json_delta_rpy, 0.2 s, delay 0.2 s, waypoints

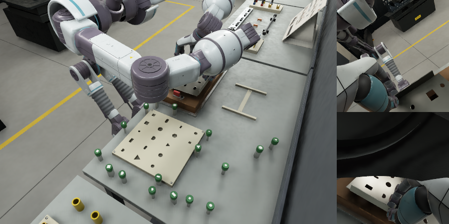R 591 105 943, 1 -1 -100, -100 -7 -1, 0, tips 23 50 151, 31 66 153, 6 67 154. L 417 174 940, 1 0 -100, 100 7 1, 0, tips 22 -51 152, 30 -68 154, 6 -68 153. Base. Camera 925 -700 1567, -41 57 -71, 82 58 0

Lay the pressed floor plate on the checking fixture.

{"right": {"position": {"x": -1.5, "y": -0.2, "z": -3.2}, "rotation": {"roll": 0.1, "pitch": 0.0, "yaw": 0.1}, "thumb": {"thumb_x": 3.0, "thumb_y": 22.0, "thumb_z": -8.0}, "index": {"index_x": -1.2, "index_y": -13.0, "index_z": -5.7}, "middle": {"middle_x": 0.3, "middle_y": -7.1, "middle_z": -3.5}}, "left": {"position": {"x": -1.1, "y": -1.7, "z": -2.7}, "rotation": {"roll": -0.1, "pitch": 0.1, "yaw": 0.3}, "thumb": {"thumb_x": 1.2, "thumb_y": -17.6, "thumb_z": -7.3}, "index": {"index_x": -0.7, "index_y": 14.5, "index_z": -6.1}, "middle": {"middle_x": 0.2, "middle_y": 5.8, "middle_z": -2.9}}, "base": {"forward": 0.0, "left": -0.5, "turn_left": 0.0}}
